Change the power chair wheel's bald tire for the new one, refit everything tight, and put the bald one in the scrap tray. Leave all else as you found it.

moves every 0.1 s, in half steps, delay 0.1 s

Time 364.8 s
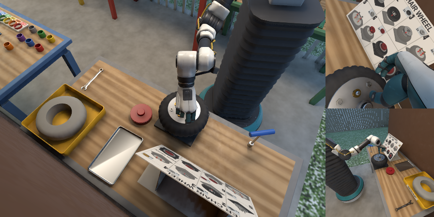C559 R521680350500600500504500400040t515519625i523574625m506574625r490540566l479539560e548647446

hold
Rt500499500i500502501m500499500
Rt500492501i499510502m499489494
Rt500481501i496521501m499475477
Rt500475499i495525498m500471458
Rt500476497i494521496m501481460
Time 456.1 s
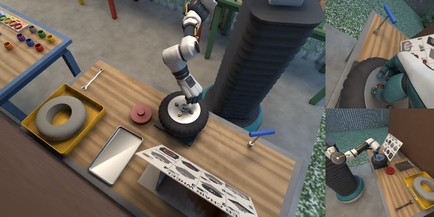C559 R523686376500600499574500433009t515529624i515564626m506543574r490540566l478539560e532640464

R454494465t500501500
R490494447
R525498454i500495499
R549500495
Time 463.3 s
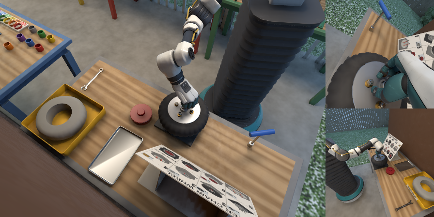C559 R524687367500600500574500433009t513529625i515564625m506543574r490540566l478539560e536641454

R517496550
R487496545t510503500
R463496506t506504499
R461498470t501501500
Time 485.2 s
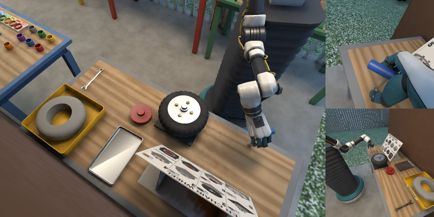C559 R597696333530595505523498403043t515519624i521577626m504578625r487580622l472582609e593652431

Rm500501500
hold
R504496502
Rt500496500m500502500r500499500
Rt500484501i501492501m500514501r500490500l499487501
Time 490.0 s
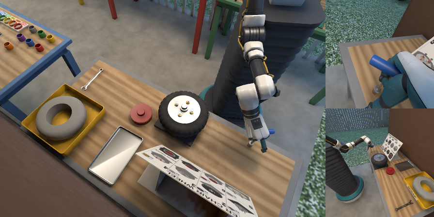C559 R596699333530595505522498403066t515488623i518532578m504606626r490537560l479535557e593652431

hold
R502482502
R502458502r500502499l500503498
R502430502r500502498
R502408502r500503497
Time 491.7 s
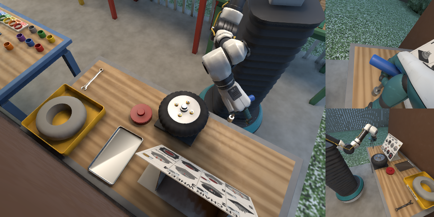C559 R560661348526595515556498418066t515488623i519532578m504606626r491537558l479537554e554641431

R405496542500472500500
R407496544500470500500
R407496542500470500500
R407494540500472500500
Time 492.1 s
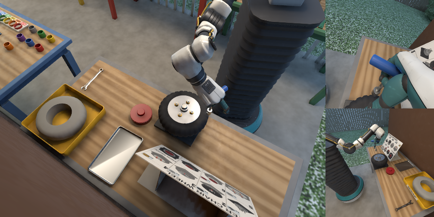C559 R539661357522595520573498432066t515488623i519532578m504606626r491537558l479537554e541632431

R434494529500480502500
R474494515500490502500
hold
R504496502
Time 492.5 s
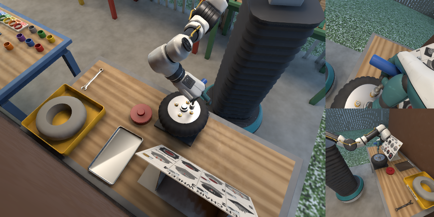C559 R527661362519595523581498441066t515488623i519532578m504606626r491537558l479537554e538627429

hold
hold
R502506500498500498500
R502522498494498495500
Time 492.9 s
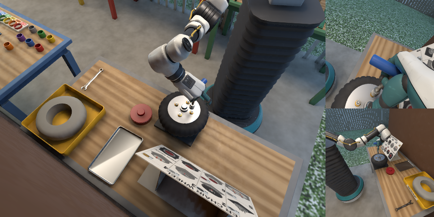C559 R527661362519596523581498441066t515488623i519532578m504606626r491537558l479537554e538626429

R504524498
hold
hold
hold
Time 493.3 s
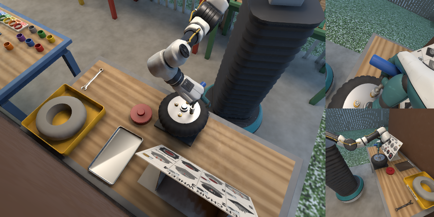C559 R527666361521596521581495442066t515488623i519532578m504606626r491537558l479537554e539627429

R502496504
hold
hold
R502494504
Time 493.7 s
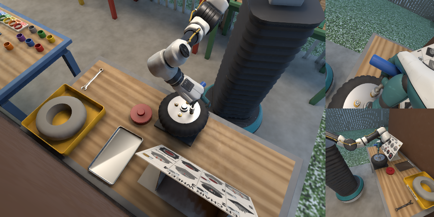C559 R527666361521596521581495442066t515488623i519532578m504606626r491537558l479537554e539627429

hold
hold
R502496502
R504498500
R506500501498502498500
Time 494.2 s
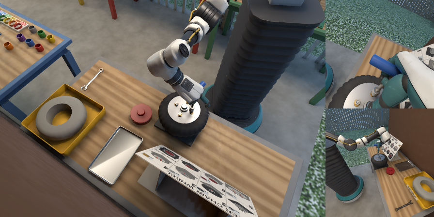C559 R527666361521596521581495442066t515488623i519532578m504606626r491537558l479537554e538627429

hold
R502498502
hold
hold
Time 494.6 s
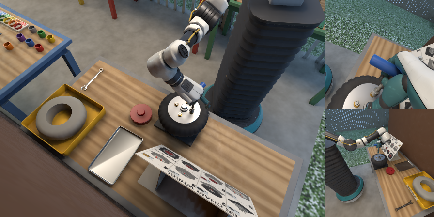C559 R527666361522595520581494441066t515488623i519532578m504606626r491537558l479537554e538627429

hold
hold
hold
R506494503
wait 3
R502496504
R501498506500502500500
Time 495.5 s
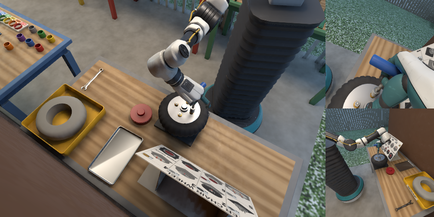C559 R527666361522595520581494441066t515488623i519532578m504606626r491537558l479537554e538627430

hold
R502498504
hold
hold
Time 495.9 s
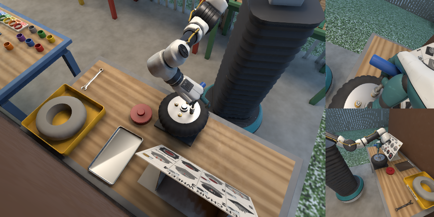C559 R527667362522595520580494441066t515488623i519532578m504606626r491537558l479537554e538628430

hold
R504494500500498502500
R504496500
R504500500500500500500
R504504502500504500500
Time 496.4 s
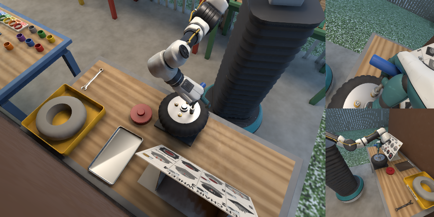C559 R527667361522595520580494441066t515488623i519532578m504606626r491537558l479537554e539628430

R504504502500506500500
R504504502500506500500
hold
R504498502
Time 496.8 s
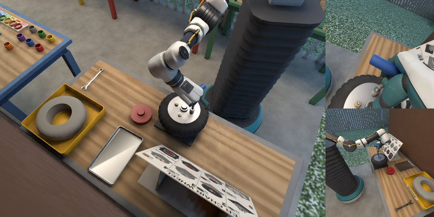C559 R528669361522595520579494438066t515488623i519532578m504606626r491537558l479537554e538629431

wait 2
R506498503498518500500
R508498503498534498500
R507496507498538498500
R508496505498538498500
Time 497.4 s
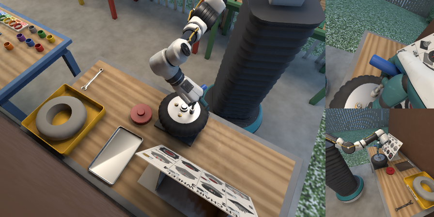C559 R528669361526595515568493427066t515488623i519532578m504606626r491537558l479537554e535633440

R506496501500538500500
R506498499500538500500
R506496499500538500500
R506496499500540500500
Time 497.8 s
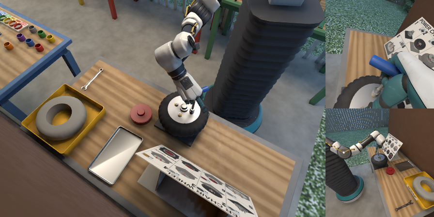C559 R529669360529596506542493410066t515488623i519532578m504606626r491537558l479537554e533637451

R506496499500540500500
R504496498498538500500r499501501l500501501
R504496498498538500500r499501502
R504496498500538500500r499502502l500502502
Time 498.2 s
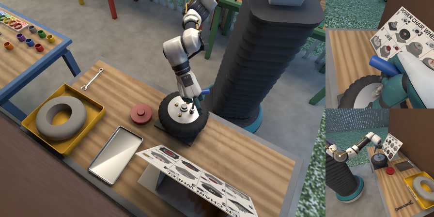C559 R530669359530595498515493401066t515488623i518532578m504606626r490537559l479537555e532639460

R504498498500540500500r499503501l500502500
R504498498500540500500l500503498
R504498498500538500500r500503498l500502496
R502498498498540500500
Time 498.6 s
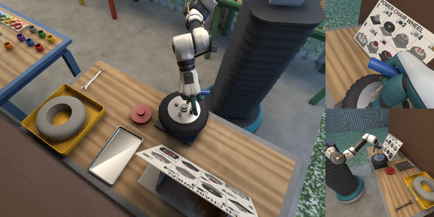C559 R530668358529595491490494401066t515488623i518532578m504606626r489537560l478539556e535643463

R502498498498540502500r501500498l501498498
R502498498500536502500r501501498l502497498
R504498500500524502500r501501497l502497498
Rr501503497l502498497
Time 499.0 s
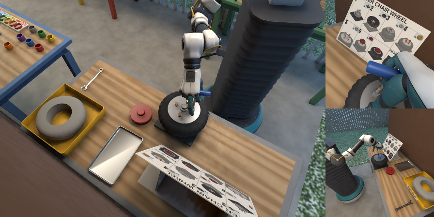C559 R530668357526595484466493406065t515488623i519531578m504606626r490536559l479537554e541648464

Rr500503498
Rr500504500l501501498
hold
R502496502500506502500
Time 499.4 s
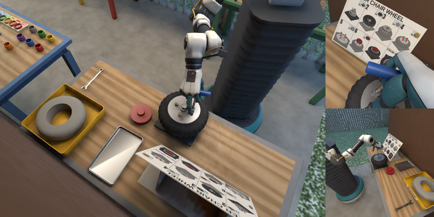C559 R530669357526595483464493407066t515488623i519532578m504606626r491537559l479537553e541648464

R498496498504518496500
R495494491507530493500
R495494493505536494500
R498494498500540500500
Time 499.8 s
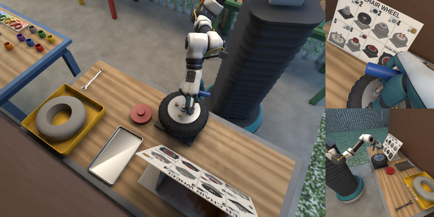C559 R529668356527595483452498413065t515488623i519531578m504606626r491536559l479537554e545650460

R500496500500540502500r499502499l499501502
R500496500500538502500r499503499
R500496500500538502500l499502503
R502498500498538502500
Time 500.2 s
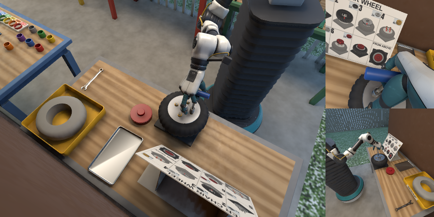C559 R528668355522595477430499429065t515488623i519531578m504606626r489536559l477538556e554654457

R502498500500538502500r501504499l501500500
R500498500500536502500l503498497
R502498500500524502500
Rr501502499l502499496
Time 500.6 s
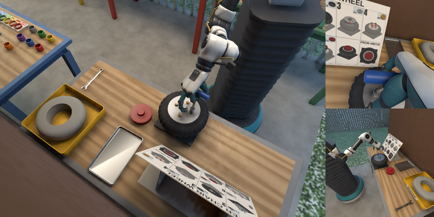C559 R527668355515595472415498447065t515488623i518530578m504606626r490536559l478538556e561656452

Rr501503498l502499496
Rl501499495
R504496502498508500500r502504499
R498496500502522498500l500499496
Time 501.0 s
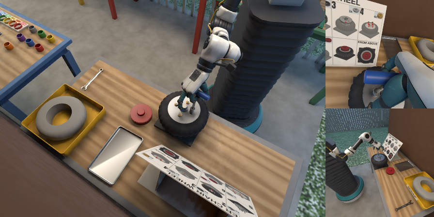C559 R527668355515595473415498448065t515488623i519530578m504606626r490536559l478537554e562656452

R494496497508534497500r502505501l500499498
R496494498506540497500
R498494500502542500500
R498494502498544502500
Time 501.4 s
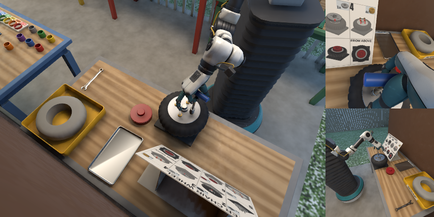C559 R526669354512596474405503469065t515488623i519529579m504606626r491535560l477537553e567655445

R500494502498542502500r499503498l502501502
R504494502498530502500l503502502
Rr500503498l503502503
Rr502504498l503501501
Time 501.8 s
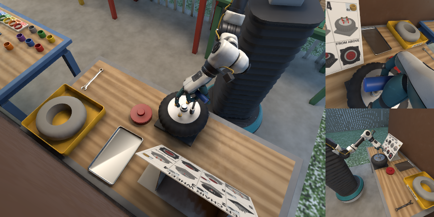C559 R525668354506596472401502486066t515488623i519532581m504606626r489535561l478539556e571655441

Rr503504498l503499499
Rt500511502l502498497
Rt499520502l500497496
Rt499534503r502504498l499498496
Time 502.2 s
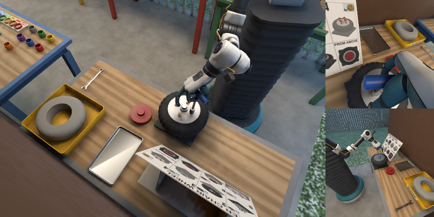C559 R525668354506596472401502487057t515497625i519532581m504606626r491535561l479537555e571655441

Rt499533501l499499495
Rt501534496l498500496
R502496502500504500500t503534491r501504498l499501497
Rt504533487r500504499l501501498
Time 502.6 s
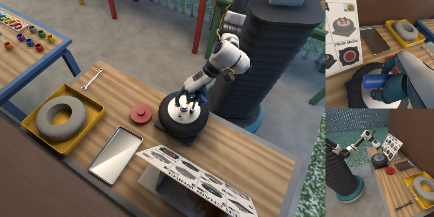C559 R525668354506596472401502486023t514531624i519532582m504606626r491535561l476537553e570655441

R504496502t505531484r499503499l504501500
Rt505529482l505499502
Rt506527481r499503498l505499502
hold
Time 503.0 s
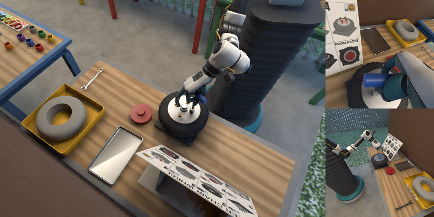C559 R526668354507596472401503486006t517548616i520534580m504606626r490535561l478538555e570655441

hold
Rt504517492r501503497l500500498
Rt505520488l499500496
Rt505520487r502503496l499500495
Rl499500495
Rt505521486l500499496
Rr501503498l502498497
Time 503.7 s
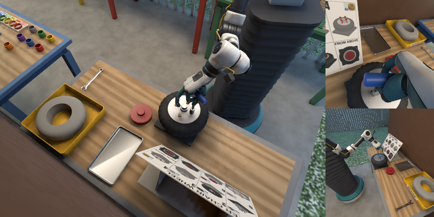C559 R525669354507596473401503486006t519549615i520535580m504606626r491535560l476537553e570655441

Rl504497499
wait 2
R500496504500522498500
R495496506500538496500
R497496506500546498500r499503499l502502500
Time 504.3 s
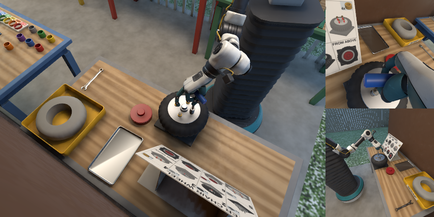C559 R525669354506596473400504495006t519549615i520534579m504606626r491535560l477536554e571654439

R497494506500548500500l502503500
R499494506498548502500r499504499l502504499
R499494506498546502500
R502494504498532502500r501503498l502499496
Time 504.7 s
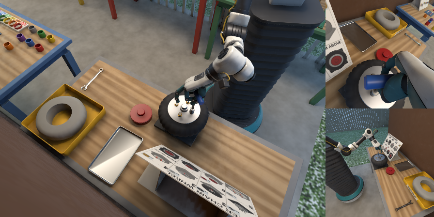C559 R524669355498596473403504522006t518548615i520534580m504606626r489536561l478540555e574651433

Rr502503497l501497497
Rr503503496l501495498
hold
R502494504498514500500
R502494504498524500500r499502498l502501498
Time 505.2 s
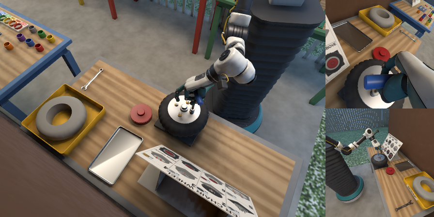C559 R524669355497596473404505526006t518548615i520534580m504606626r491536560l477536556e574651433

R501494506498536502500r499503497l503502497
R501494506500540502500l503503496
R501494506500538502500l502502495
R502494504498530502500r501503496l502500495
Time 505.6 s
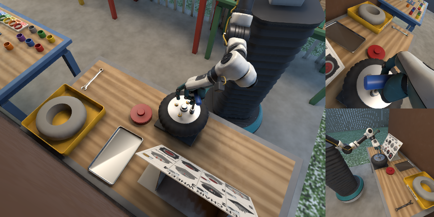C559 R523669355492596474409504542006t518548615i520534580m504606626r489536560l478540554e576649429

Rr502503496l501497497
R504494504
hold
R504494504500516500500
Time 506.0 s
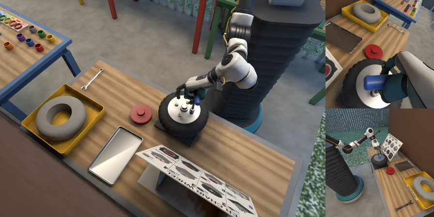C559 R523668355491596473410504544006t518548615i520534580m504606626r490536560l477538554e576649429

R503494506500526500500
R501494508498538502500
R503494508498544502500
R503494508500544500500
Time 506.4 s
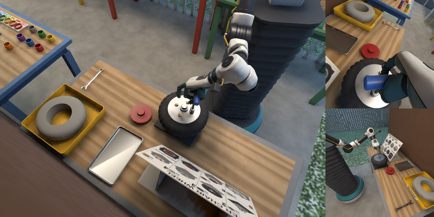C559 R523668356488596475417504556006t518548615i520534580m504606626r490536560l477538554e576647426

R503494506500534500500
hold
hold
R505494507500528502500
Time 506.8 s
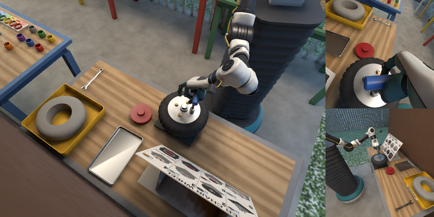C559 R522668356486596476423505563007t518548615i520534580m504606626r490536560l477538554e576645424

R505494507500540502500
R505494507500538500500r500503498l502500501
Rt507523486r501503497l502499501
Rt508524486l503499501
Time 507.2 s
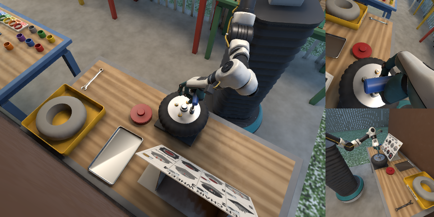C559 R522668356485596477426505567008t517547615i519533580m504606626r489536561l477538556e576644423

Rt509523487l503498498
R505496507500528502500t510523487l503499496
R508494505500518502500t510523487l502499495
R508494503500508502500
R506496503500502502500
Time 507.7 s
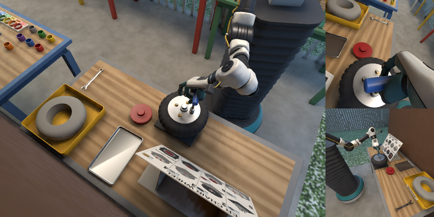C559 R522668356486596476424505564007t520548614i520534580m504606626r489536561l478537555e576645424

R506496501500496502500t504522487l501501500
R504496500500490502500t503521488
R504496500500488500500t502520488l501502500
R502494500500494500500t502519489l501501499
